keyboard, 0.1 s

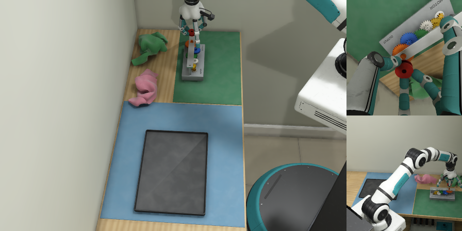R 45 1163 1401, 0 100 0, -100 0 7, 26, tips 0 -22 146, 89 -29 145, 12 17 146, -12 16 147, -89 -29 146. Camera 1307, -2 78 63, 100 3 0

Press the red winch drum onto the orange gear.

> f1 x15
